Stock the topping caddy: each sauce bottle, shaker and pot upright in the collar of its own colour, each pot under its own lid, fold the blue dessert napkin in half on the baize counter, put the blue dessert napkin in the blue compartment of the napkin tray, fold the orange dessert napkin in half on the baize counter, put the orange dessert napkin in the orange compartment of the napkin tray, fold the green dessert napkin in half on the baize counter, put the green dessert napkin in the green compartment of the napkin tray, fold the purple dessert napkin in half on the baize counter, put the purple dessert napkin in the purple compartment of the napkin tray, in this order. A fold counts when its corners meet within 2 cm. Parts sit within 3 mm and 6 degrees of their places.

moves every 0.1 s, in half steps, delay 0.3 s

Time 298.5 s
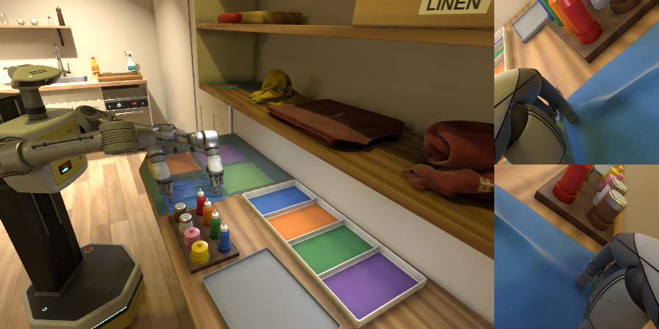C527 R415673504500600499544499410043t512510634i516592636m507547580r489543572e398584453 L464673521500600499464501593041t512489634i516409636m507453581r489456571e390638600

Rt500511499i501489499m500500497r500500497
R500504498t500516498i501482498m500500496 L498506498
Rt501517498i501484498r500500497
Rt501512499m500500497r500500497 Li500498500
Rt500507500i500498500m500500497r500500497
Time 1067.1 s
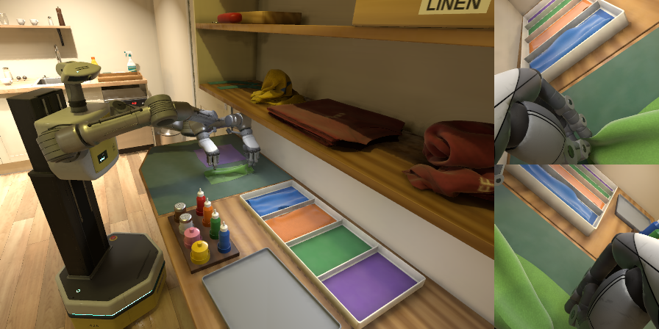C527 R461662551505600492557491418000t522547587i519552634m507547580r489544571e418577503 L506664567501600498448502585000t518455633i526441635m507443634r489454560e417636624

Lt501487495
R498500498 Lt501487495
Lt501487495
Lt501487495
Lt501487495
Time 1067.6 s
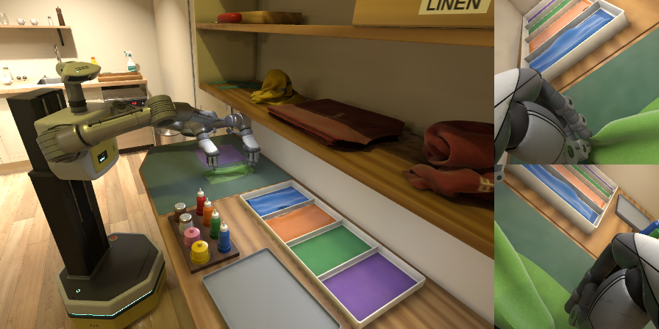C527 R461663551505600492557491418000t522547587i519552634m507547580r489544571e418577503 L506664567501600498448502585000t518455633i526441635m507443634r489454560e417636624

Lt501487495
R498498496500496498500 Lt501487495
R500498496498490498500 Lt501487495
R504498496498484498500 Lt501487495
R506500496498478498500 Lt501487495
R506498494498476498500 Lt501487495
R506498494498474496500 Lt501487495
R508498494498472496500 Lt501487495
R510500493498474496500 Lt501487495
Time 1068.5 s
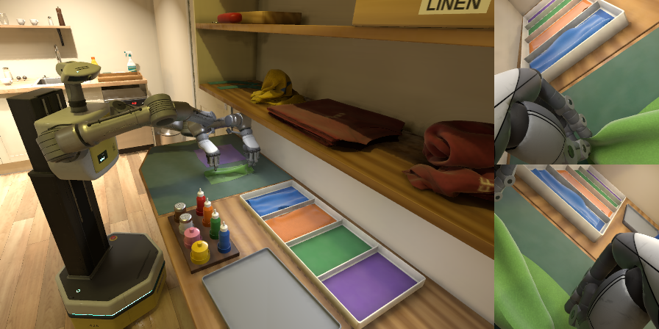C527 R462663550507599491567489426000t522547587i519552634m507547580r489544571e418575501 L506664567501600498448502585000t518455633i526441635m507443634r489454560e417636624

R518506493498482498500 Lt501487495
R526512494500490498500 Lt501487495
R530518494 Lt501487495
R528522496 Lt501487495
R522526499 Lt501487495
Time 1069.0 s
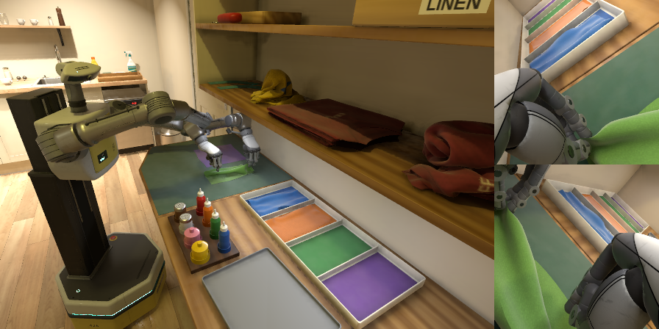C527 R466664549511599491580485442000t522547587i519552634m507547580r489544571e418574497 L506664567501600498448502585000t518455633i526441635m507443634r489454560e417636624

R512526501 Lt501487495
R504518502 Lt501487495
R498512500 Lt501487495
Lt501487495
Lt501487495
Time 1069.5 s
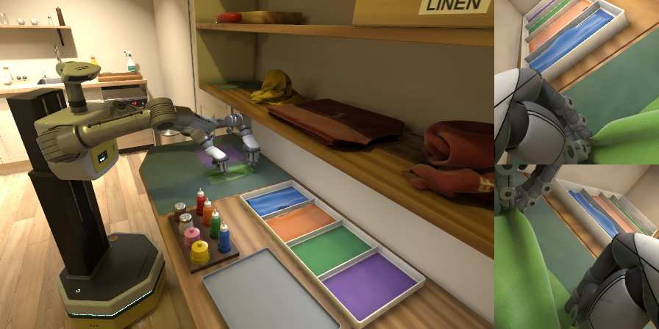C527 R472671549512599491580485442000t522547587i519552634m507547580r489544571e420580499 L506664567501600498448502585000t518455633i526441635m507443634r489454560e417636624

R498498498 Lt501487495
Lt501487495
Lt501487495
Lt501487495
R498500498 Lt501487495
R498502498 Lt501487495
R498502500 Lt501487495
R498502500 Lt501487495
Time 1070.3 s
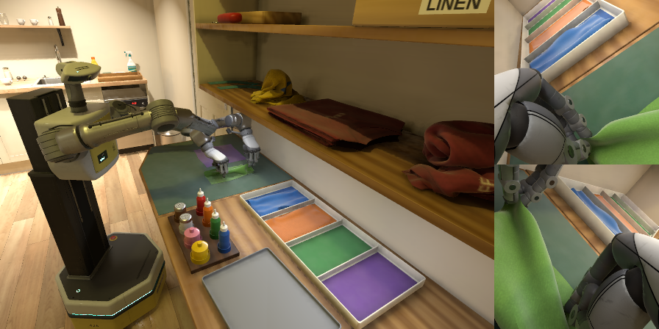C527 R472672549512599491580485442000t522547587i519552634m507547580r489544571e420580499 L506664567501600498448502585000t518455633i526441635m507443634r489454560e417636624

Lt501487495
R496500498 Lt501487495
R496500498 Lt501487495
R496502498 Lt501487495
R498502498 Lt501487495
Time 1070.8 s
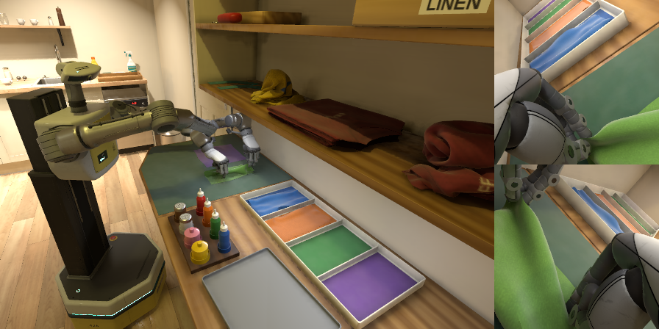C527 R472673549512599491580485442000t522547587i519552634m507547580r489544571e420581499 L506664567501600498448502585000t518455633i526441635m507443634r489454560e417636624

Lt501487495
Ri500499500 Lt501487495
Ri500503501 Lt501487495
Ri500499500 Lt501487495
Ri500498499 Lt501487495
R496502494500498502500i500499500 Lt501487495
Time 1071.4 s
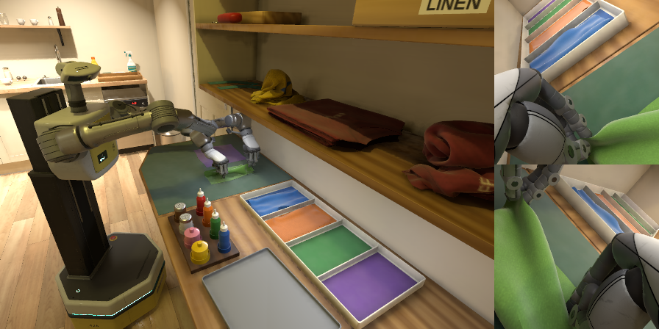C527 R472673549512599491580485442000t522547587i519552634m507547580r489544571e420581499 L506664567501600498448502585000t518455633i526441635m507443634r489454560e417636624

R493502490 Lt501487495
R489502485500502502500i500501500 Lt501487495
R487500479500508502500 Lt501487495
R484500475500510500500 Lt501487495
R484498475500510500500 Lt501487495
R483498477500512500500 Lt501487495
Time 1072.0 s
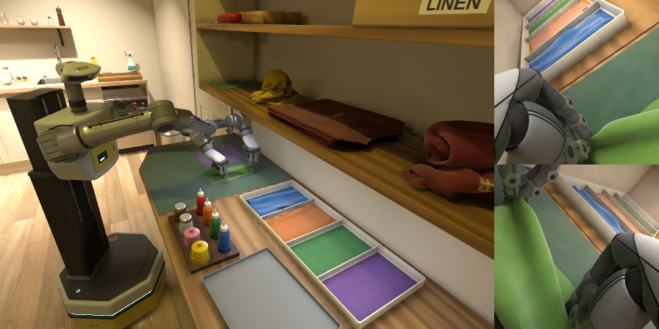C527 R471673548511599491580486442000t522547587i519549634m507547580r489544571e420580498 L506664567501600498448502585000t518455633i526441635m507443634r489454560e417636624

R481500479500514500500 Lt501487495
R481500479500514502500 Lt501487495
R481498481500514502500 Lt501487495
R483498481500514500500i499504501 Lt501487495
R481500483498514500500 Lt501487495
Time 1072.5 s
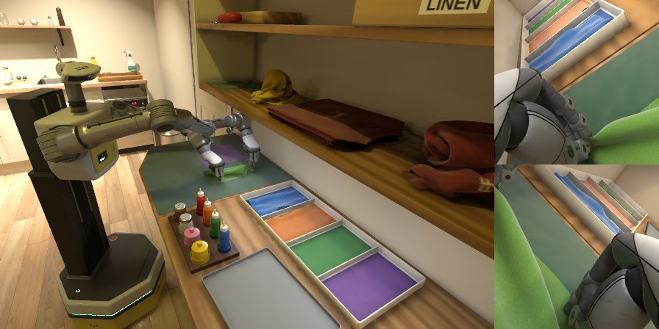C527 R467673542510599490573486434000t522547587i519549633m507547580r489544571e421579495 L506664567501600498448502585000t518455633i526441635m507443634r489454560e417636624

R483500487498514500500 Lt501487495
R483498489500512500500i499505501 Lt501487495
R485500491500508500500 Lt501487495
R489500491500506500500i499505502 Lt501487495
R494500494i499506502 Lt501487495
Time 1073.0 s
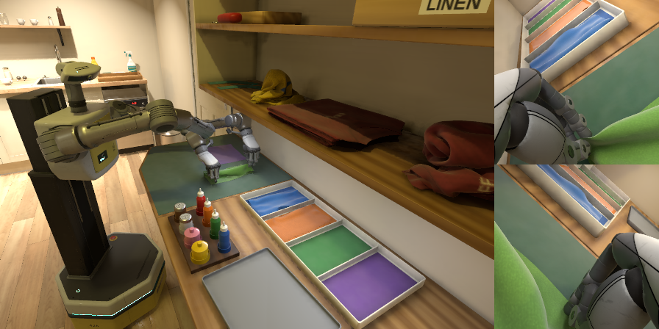C527 R463673538509599489565486425000t522547587i519549633m507547580r489544571e421579494 L506664567501600498448502585000t518455633i526441635m507443634r489454560e417636624

Lt501487495
Ri499506502 Lt501487495
Lt501487495
Lt501487495
Lt501487495
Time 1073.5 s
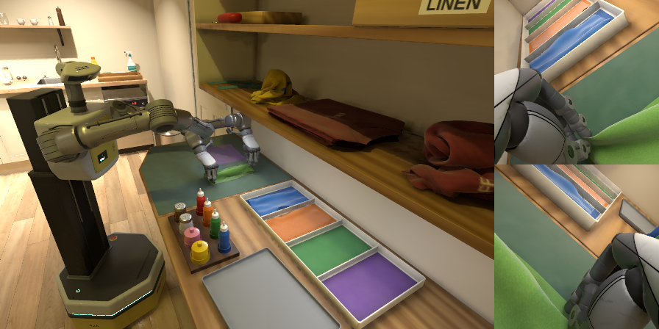C527 R461673537508599489562486423000t522547587i518552635m507547580r489544571e421579494 L506664567501600498448502585000t518455633i526441635m507443634r489454560e417636624

Lt501487495
Lt501487495
Ri499503501 Lt501487495
Lt501487495
L496504500t501487495
L496510502t501487495
L496516502t501487495
L494518504t501487495
L492518506t501487495
Ri499503501 L491514511t501487495
Ri499502501 L491512513t501487495
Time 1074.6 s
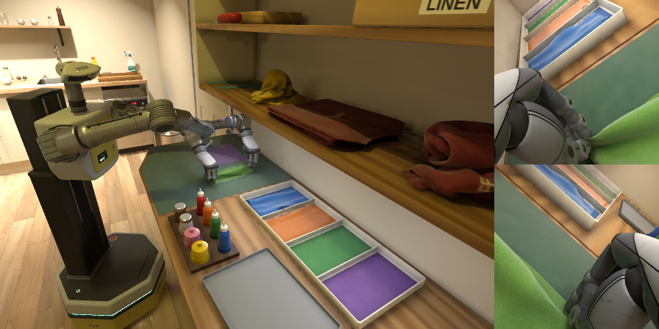C527 R461673537508599489562486423000t522547587i518552635m507547580r489544571e421579494 L505667568501600498448502585000t518455633i526441635m507443634r489454560e416638625

L489510515t501487495
L489508515t501487495
L491504513t501487495
L493504508t501487495
Lt501487495
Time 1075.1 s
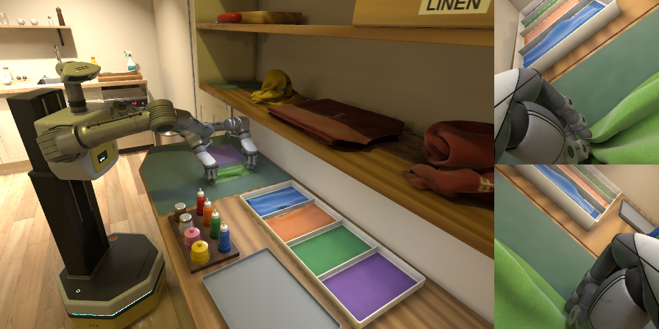C527 R461673537508599489562486423000t522547587i518552635m507547580r489544571e421579494 L503671571501600498448502585000t518455633i526441635m507443634r489454560e414640629

Lt501487495
Lt501487495
Ri500501500 L498498498t501487495
Ri500500499 Lt501487495
Ri500499499 L498498498502500502500t501487495
Ri500498499 L500500496504500504500t501487495
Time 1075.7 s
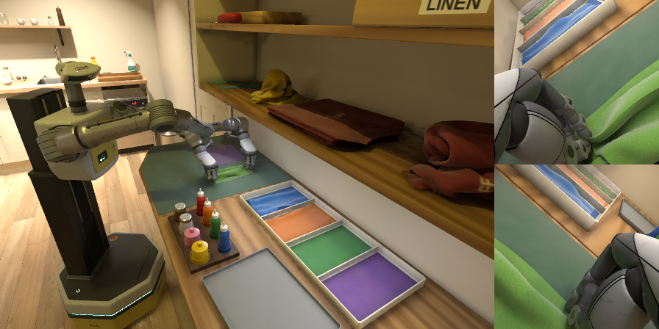C527 R461673537508599489562486423000t522547587i518552635m507547580r489544571e421579494 L502672573501600498448502585000t518455633i526441635m507443634r489454560e413641630

R498500498i501496499 L502502494508500503500t501487495
Ri501495499 L502504494508500503500t501487495
Ri501493498 L502502496508500503500t501487495
Ri501493497 Lt501487495
L498500498502500502500t501487495
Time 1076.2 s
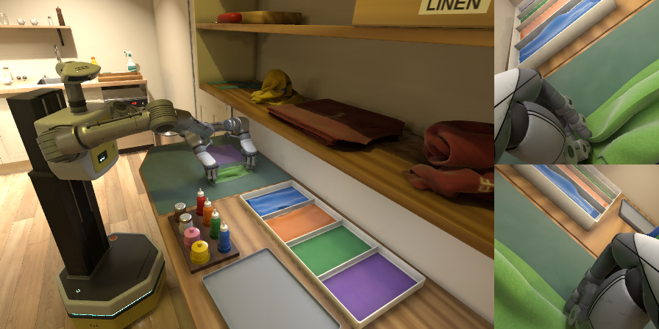C527 R461673537508599489562486423000t522547587i519551634m507547580r489544571e421579494 L503672573498600502448498585000t518455633i526441635m507443634r489454560e415639627

Lt501487495
Ri500501501 Lt501487495
Ri499504502 Lt501487495
Ri499505502 Lt501487495
Ri499505502 Lt501487495
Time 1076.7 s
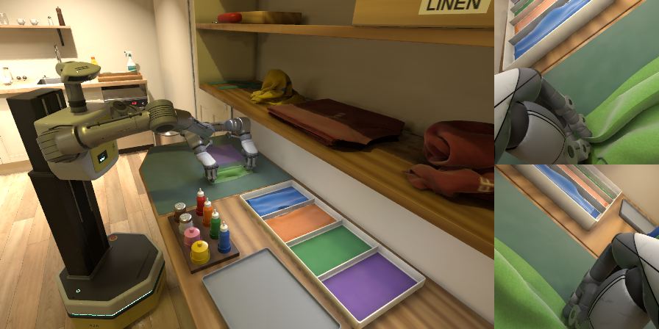C527 R461674537508599489562486423000t522547587i520544631m507547580r489544571e421579494 L503672572496600504448495585000t518455633i526442635m507443634r489454560e415638626

Ri499507503 Lt501487495
Ri499507502 Lt501487495
Ri499507502 Lt501487495
Lt501487495
Lt501487495
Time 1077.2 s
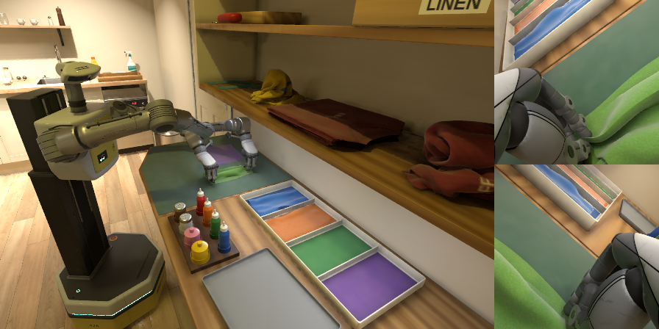C527 R461673537508599489562486423000t522547587i519550634m507547580r489544571e421579494 L503672572496600504448495585000t518455633i526442635m507443634r489454560e415638626

R498502498i499507502 L498502498t501487495
Lt501487495
Ri498507502 Lt501487495
L498500498t501487495
Lt501487495
Lt501487495
Lt501487495
Lt501487495
Lt501487495
Lt501487495
Lt501487495
Lt501488495
R500502494 L500502496t500496498i499501499m500498499r500500502
L502500494t497513501i500486501m500484501r500502506
R501502492 L501500492t496525502i501475501m500474502r500502508
R501502492 L503500490t496527502i500476501m500477502r500500507
R499502490 L503500490t497517500i500479499m500485500r500501506
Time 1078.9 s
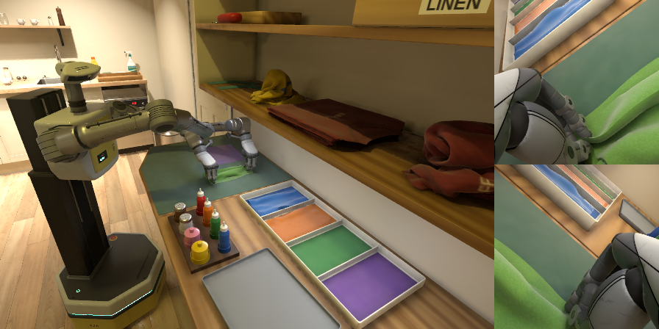C527 R461673537509599489562486423000t522547587i518552635m507547580r489544571e421579494 L503673572496600504448495585001t517457632i525440635m507439634r489454562e416638626

R499504490i499504501 L503500490i500485499m500490500
R501502492 L501500490i500490499
R501502492 L501500490i500496500m500494501
R499502490 L503500492i500504501
R499502490 L503500492t500498500i500501501
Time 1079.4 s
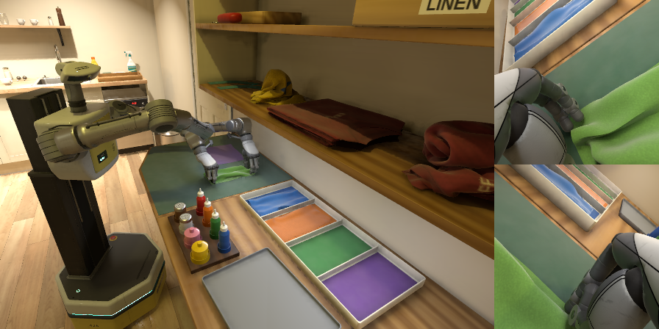C527 R461673536508599489562486423000t522547587i519551634m507547580r489544571e421579493 L504673570496600504448495585054t513483634i525410634m507414635r489457571e417638624

R501502490 L503500492t501492500i500503501m500502500r500500499
Ri499507502 L501502492t501486498i500505500m500506499r500500497
R499502492 L501502490t501483498i499507500m500508499
R499504492 L503502490t500490498r500500497
R499504492 Lt498513501i501500500m500497501r500500503
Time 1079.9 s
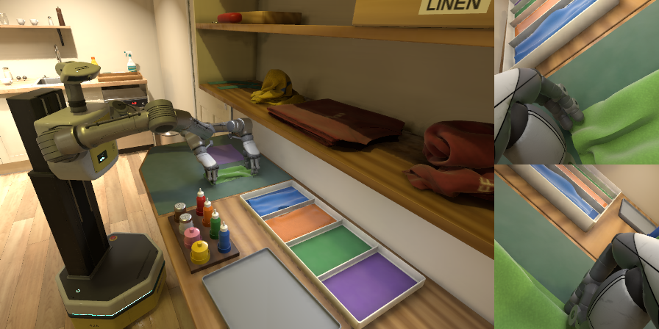C527 R462673534508599489562486423000t522547587i519551634m507547580r489544571e421579492 L506672568496600504448495585045t514476634i525414635m507416635r489457570e418637622

hold
Ri498508502 Li501496500m500495501r500500503
Li501496501
Li500496501m500498501
L500500494i500495501m500498501
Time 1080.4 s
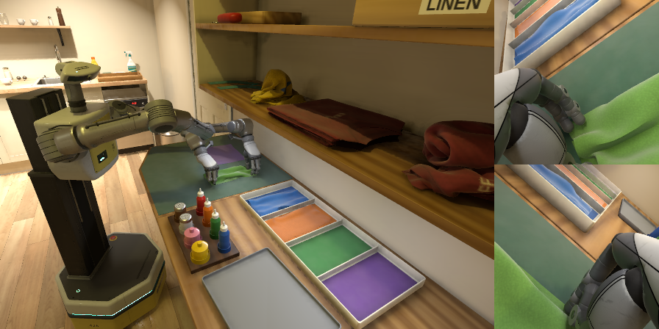C527 R462673533509599489562486423000t522547587i519551634m507547580r489544571e421578491 L506673567496600504448495585048t513482634i526418635m507417635r489457571e418637621

Ri498509502 L503502492m500498501
L505502490
L505502488i501495500m500498500
Ri498510503 L503502488
L503502488m500497500
L505502488
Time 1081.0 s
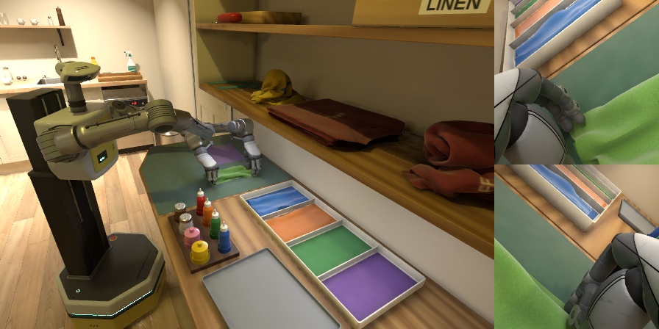C527 R462673533509599489562486423000t522547587i519551634m507547580r489544571e421578491 L507672566496600504448495585051t513483634i525416636m507416635r489457571e419636619

Ri498508502 L505502488
R500504496 L505502490i500496501
L503502490m500499501
Ri499506501 L501502492
hold
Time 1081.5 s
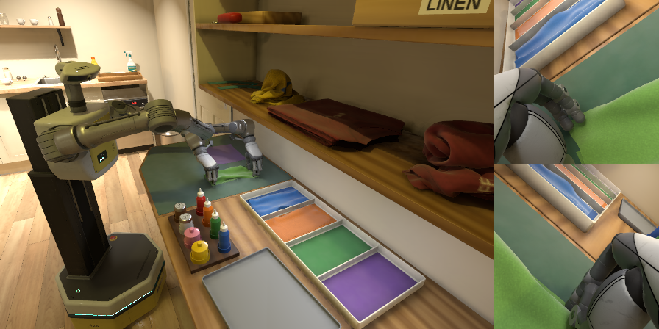C527 R462673533509599489562486423000t522547587i518553635m507547580r489544571e421578491 L509673564496600504448495585052t513483634i526415635m507415635r489457571e420635616

Ri499506501 Li500497500
Ri499506501
hold
R498496498 Li499497500
R498488498
R498480498
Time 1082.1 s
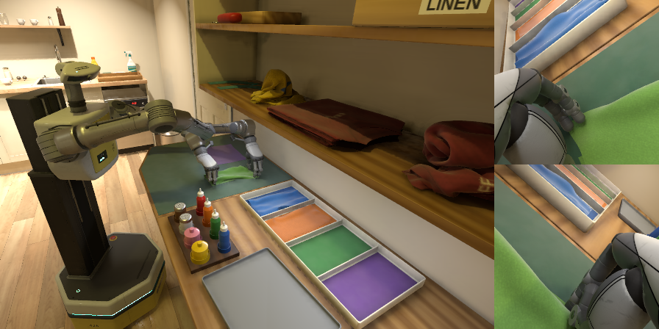C527 R462673533509599489562486423000t522547587i518552635m507547580r489544571e421578491 L509672563497600504448495585052t513483634i526415636m507415636r489457571e420635615

R496472500i500501500 Li500497500
R492470506502500502500i500499500
R487470513504502504500i500499500
R483472519504504504500
R483474523504504504500 Li500498500
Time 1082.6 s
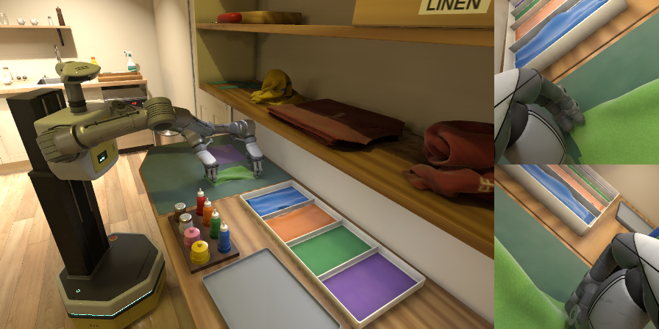C527 R461668534508599489562487423000t522547587i519551634m507547580r489544571e420575490 L509672563497600504448495585052t513483634i525414635m507415635r489457571e420635615

R483480521504504504500 Lm499498500
R487484517504504504500 Li501499500
R489488511
R492490506502500502500 Lm500499500
R494494504
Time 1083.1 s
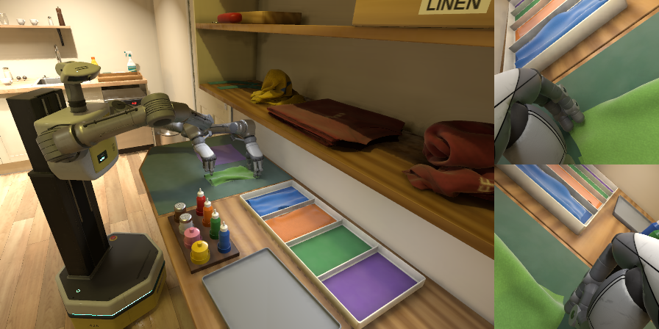C527 R457663540504600493560492420000t522547587i519551634m507547580r489544571e419572492 L509673563497600504448495585052t513483634i525414635m506415635r489457571e420635615

hold
R498498498
hold
Li500500501
Rt500501507i499508502m500500503 Lm501499501
Rt497495527i500527505m499502520
Rt491472544i503546504m499523543 Lm500501500
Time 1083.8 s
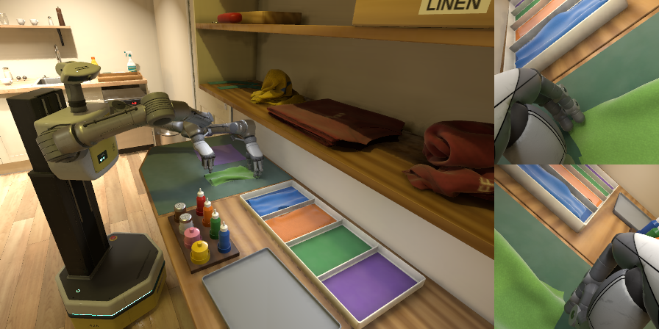C527 R456661541504600494560493420000t522547587i519551634m507547580r489544571e419572492 L509673563497600504448495585052t513484634i526415635m506415635r489457571e420635615

Rt488448538i503547501m500550549
Rt490452520i506536496m501553532 Li500499500
Rt495469503i505520496m501542512
Rt498487498m501523501 Li500499499
Ri502507498
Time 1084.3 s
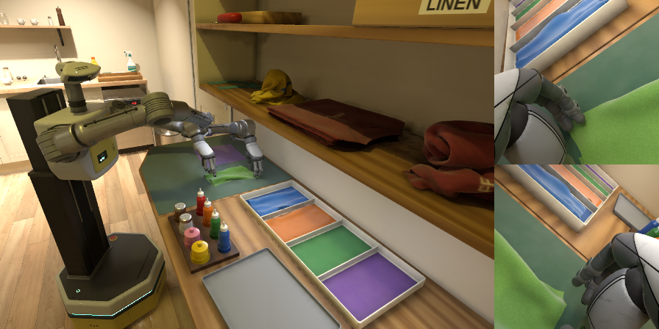C527 R456661541504600494560493420077t511503635i522601638m506590635r489544571e419572492 L509672563497600504448495585052t513483634i526415636m507415635r489457571e420635615

Rt500501500i501501500m500499499 L498500500t500499501i500502500m500501500
R498498502t501506500i500496500m500493499 L498492500t501496500i500504500m500504500
R496498506t502510501i500492501m500489500 L496480500t500494500i500503500m500503500r500500499
R495498514502502500500t502510500i500491500m500489500 L491470509t501487498i500506499m500506499r500500497
R493498518502504500500t502510500i500491500m500489500 L485466519500500498500t501482497i499508499m500508498r500500497
